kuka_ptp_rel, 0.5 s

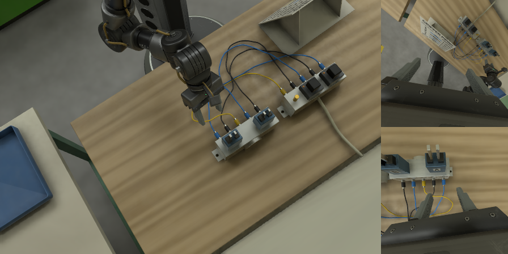R joints -12 14 11 129 22 -98 -9, 372 -445 147, 34 -25 -91, -33 -93 14, 57. L joints 147 -3 -122 93 -49 55 -169, 457 0 571, 0 0 -100, 0 -100 0, 110. Torso joints 941. Base. Camera 535 -691 1111, -19 18 -96, 87 48 -8

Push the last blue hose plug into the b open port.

R: PTP_REL {A1 -3.68, A2 -2.42, A3 11.87, A4 0.60, A5 5.54, A6 3.65, A7 -25.30}
R: GRIP(83.2)
L: PTP_REL {A1 0.00, A2 -0.09, A3 0.02, A4 -0.07, A5 -0.01, A6 0.03, A7 0.03}
